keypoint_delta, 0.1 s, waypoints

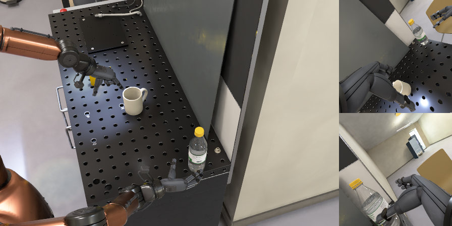R 54 1129 749, 45 7 89, 89 -1 -45, 81, tips 13 -10 103, 18 89 104, 3 89 105, -11 90 102. L -221 1002 986, 0 100 0, -95 0 -31, 61, tips 13 11 103, 13 -89 104, 5 -37 63, -8 -34 56. Camera 1260, 0 75 66, 100 0 0

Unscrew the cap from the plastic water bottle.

R507517504495485501496485504t500500500 L500500500504500501496500499t500500500i501500500m500500501r500500500
